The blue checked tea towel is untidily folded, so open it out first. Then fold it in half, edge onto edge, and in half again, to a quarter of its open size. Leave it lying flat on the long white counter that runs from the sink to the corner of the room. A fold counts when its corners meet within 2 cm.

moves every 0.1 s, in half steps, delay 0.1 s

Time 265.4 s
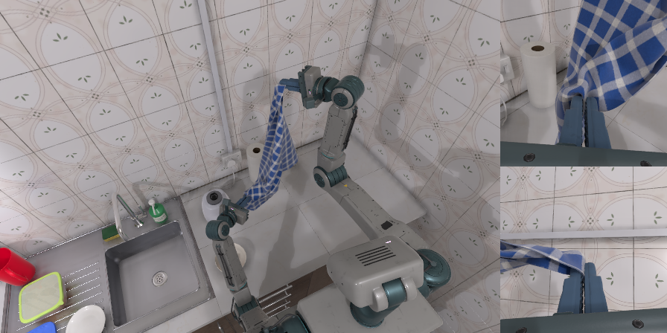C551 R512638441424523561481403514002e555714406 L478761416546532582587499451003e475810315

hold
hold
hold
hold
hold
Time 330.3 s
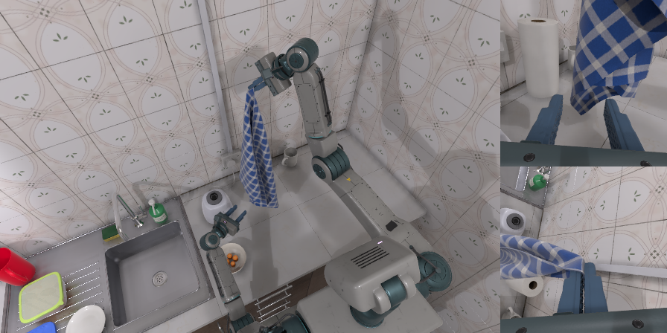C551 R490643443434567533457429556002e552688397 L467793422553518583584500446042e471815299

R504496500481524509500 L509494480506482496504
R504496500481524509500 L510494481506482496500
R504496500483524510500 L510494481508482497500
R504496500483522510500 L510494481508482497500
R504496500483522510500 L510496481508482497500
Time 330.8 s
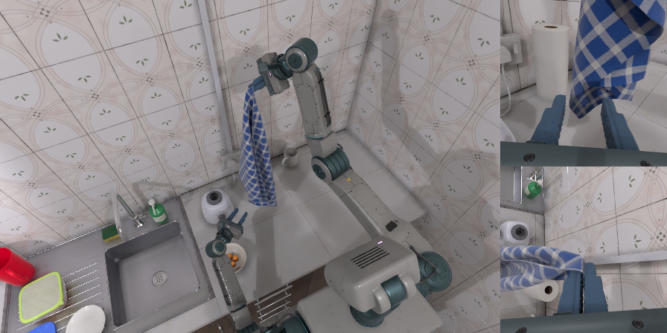C551 R490643443435567535469434569002e551687397 L468792418544514589590500456038e476819292

R504496500481522509500 L508496482505482498503
R504496500481524509500 L508496482505484498500
R504496500481524509500 L508494482506484496500
R503496499481524509500 L509494480508484497500
R503498499481524509500 L509494480508482497503
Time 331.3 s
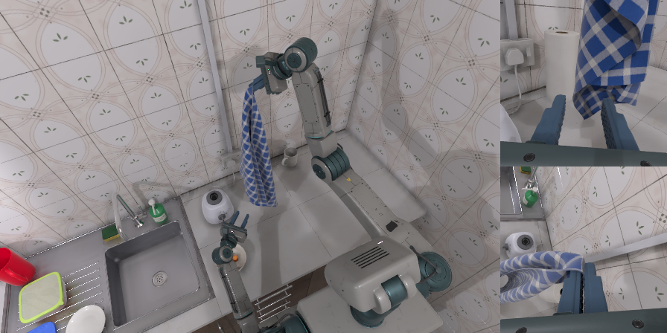C551 R490643443437568536486444581002e551687396 L469792415533508594594500467039e483821286

R503498499481524509500 L507494479508482497497
R504498500481524509500 L506494481506482496500
R504496500481522509500 L505494483506482496500
R503496497483520508500 L506494485505484498500
R503496497489516506500 L505496487505488498500
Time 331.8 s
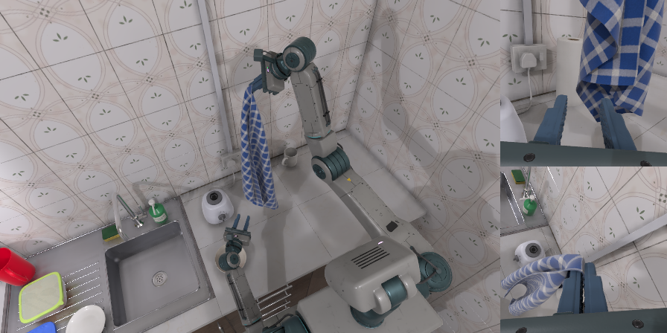C551 R490643444438569537500453588002e551685396 L470791412522504597597499478035e491823281

L504496491503492499500
R503498497497506503500
L502496496
hold
hold
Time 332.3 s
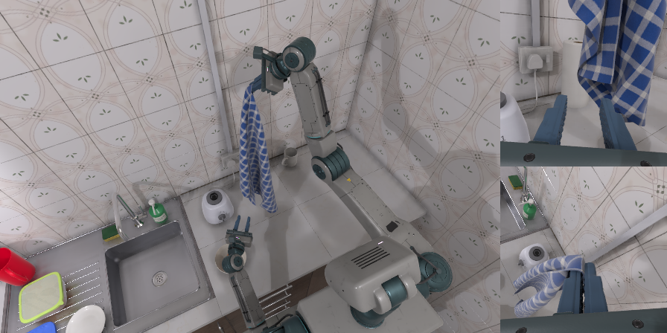C551 R490643444439570538505456590002e551686396 L470791411519503598598499481035e493823280

hold
R503496497
hold
hold
hold
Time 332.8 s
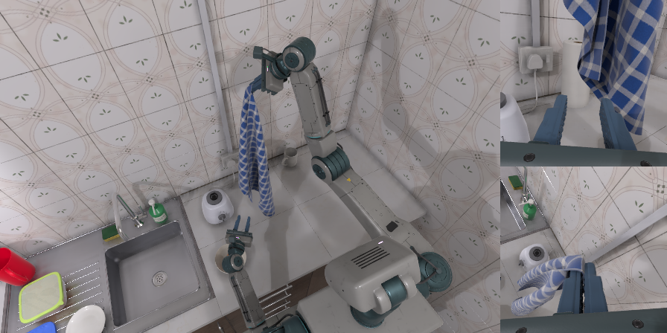C551 R490643444439570538505456590002e551686396 L470791411519503598598499481035e493823280

hold
hold
hold
hold
hold
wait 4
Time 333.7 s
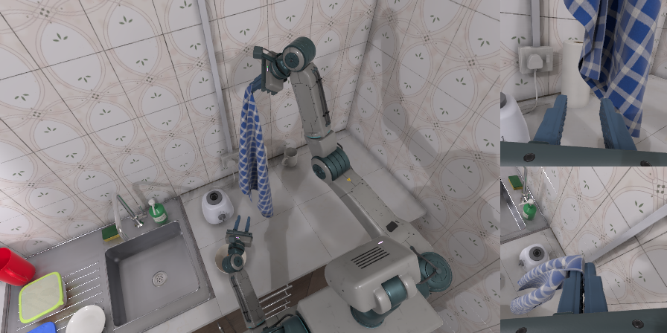C551 R490643444439570538505456590002e551686396 L470791411519503598598499481035e493823280

hold
hold
hold
hold
hold
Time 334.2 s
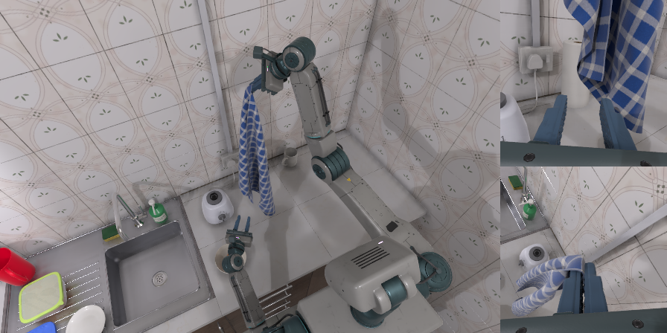C551 R490643444439570538505456590002e551686396 L470791411519503598598499481035e493823280

hold
hold
hold
hold
hold
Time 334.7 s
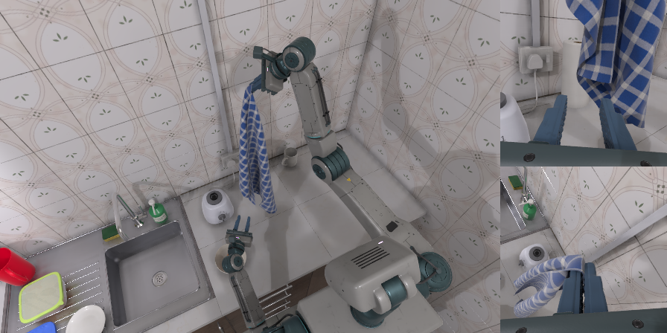C551 R490643444439570538505456590002e551686396 L470791411519503598598499481035e493823280

hold
hold
hold
hold
hold
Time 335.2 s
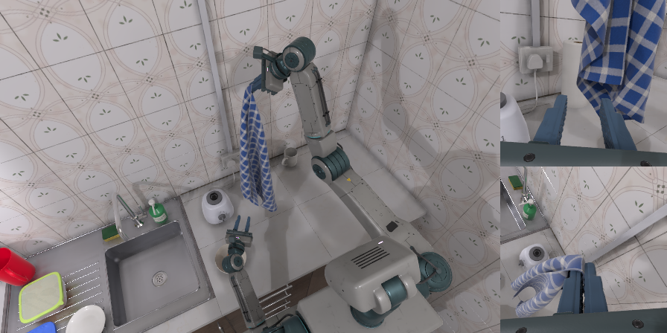C551 R490643444439570538505456590002e551686396 L470791411519503598598499481035e493823280

hold
hold
hold
hold
hold
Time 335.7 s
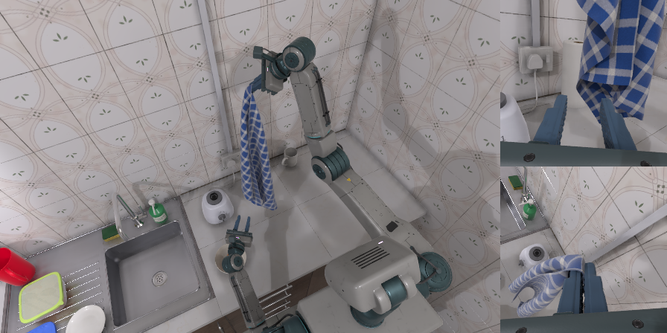C551 R490643444439570538505456590002e551686396 L470791411519503598598499481035e493823280

hold
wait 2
R503498497497504501500
R504498500495508502500
R504496502491514505500
R506496502489518506500
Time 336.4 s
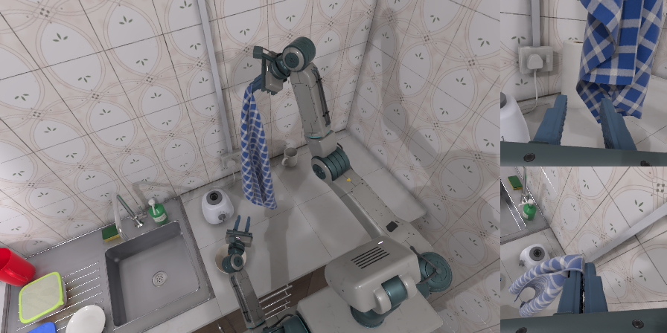C551 R490643444440570538508458590002e551685395 L470791411519503598598499481035e493823280

R506496502486520507500
R506496502483522508500
R506496502483522508500
R506496502483524508500
R507496503483524508500
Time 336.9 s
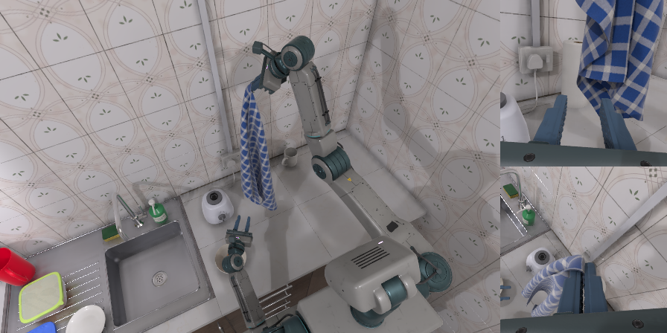C551 R490643445442571539523468592002e551684395 L470791411519503598598499481035e493823280

R506496502483524508500
R506496502485524509500
R506496502485524509500
R506496502485524509500
R506496502483522508500
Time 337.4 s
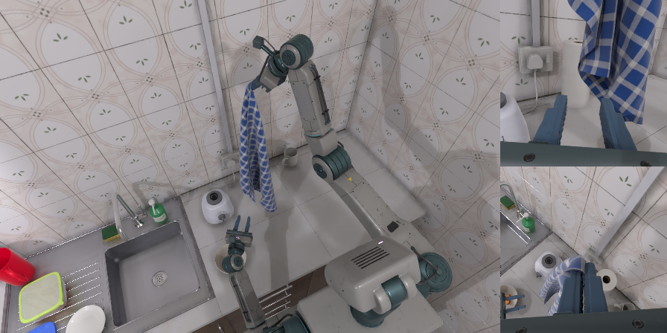C551 R491643446444572541538478590002e551682394 L470791411519503598598499481035e493823280

R506496502486520507500
R506496501489516506500
hold
hold
hold
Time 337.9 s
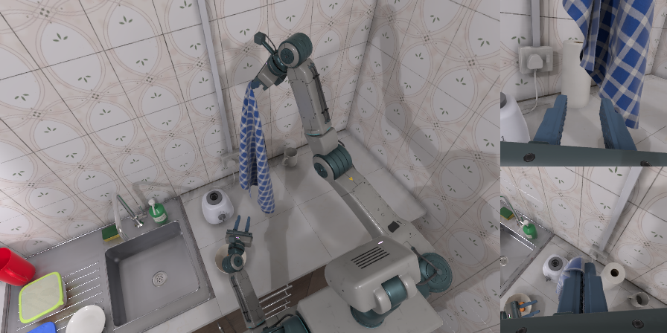C551 R491642447446573541549487586002e551681394 L470791411519503598598499481035e493823280

hold
hold
hold
R502498496
hold
